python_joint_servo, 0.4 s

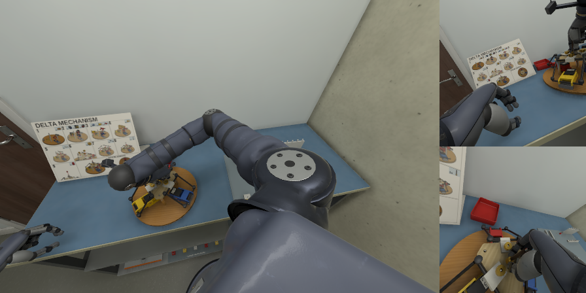R joints 72 34 -92 107 50 -114 154, 493 -195 122, 12 2 -99, 17 -98 0, 0, tips 10 36 123, 18 57 125, 6 45 63, -10 43 56, -22 42 51. L joints 44 39 -51 74 106 -44 -40, 611 144 101, -1 -47 -88, -68 65 -34, 16, tips 15 -31 124, 24 -62 125, 6 -63 125, -10 -40 66, -21 -39 59. Torso joints 798. Base. Head -55 46. Camera 96 -66 661, 40 -58 -72, -82 -57 0
right.servo_j([1.252, 0.587, -1.611, 1.874, 0.874, -1.986, 2.690])
right.gripper.move(0.000)
right.move_thumb(0.010, 0.036, 0.123)
right.move_index(0.018, 0.057, 0.125)
right.move_middle(0.006, 0.045, 0.063)
right.move_ring(-0.010, 0.043, 0.056)
right.move_little(-0.022, 0.042, 0.051)
left.servo_j([0.767, 0.684, -0.888, 1.291, 1.846, -0.776, -0.696])
left.gripper.move(0.016)
left.move_thumb(0.015, -0.031, 0.124)
left.move_index(0.024, -0.062, 0.125)
left.move_middle(0.006, -0.063, 0.125)
left.move_ring(-0.010, -0.040, 0.066)
left.move_little(-0.021, -0.039, 0.059)
torso.move(0.798)
base.move(0.000, 0.000, 0.000)
head.move(-0.968, 0.798)

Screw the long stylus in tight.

right.servo_j([1.276, 0.550, -1.629, 1.809, 0.959, -2.010, 2.781])
right.move_thumb(0.024, 0.053, 0.117)
right.move_index(0.018, 0.044, 0.120)
right.move_little(-0.021, 0.042, 0.052)
left.servo_j([0.768, 0.679, -0.886, 1.280, 1.850, -0.780, -0.704])
left.gripper.move(0.017)
left.move_thumb(0.015, -0.031, 0.125)
left.move_index(0.024, -0.063, 0.125)
torso.move(0.799)
